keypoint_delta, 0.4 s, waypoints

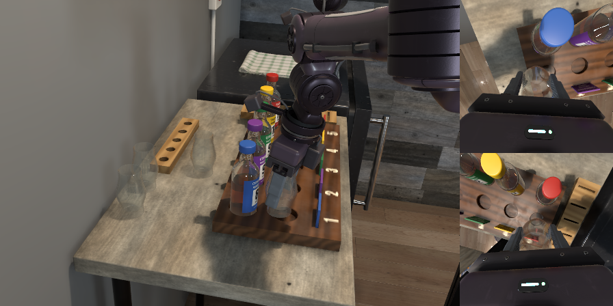R 199 405 1082, -17 99 -4, -21 0 98, 56. L 107 458 690, -15 98 8, 47 0 88, 56. Base. Camera 1414, 2 49 87, 100 -4 0

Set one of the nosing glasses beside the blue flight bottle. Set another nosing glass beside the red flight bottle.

R501549500498499504500499495 L515504525498501496502501504 B500500500
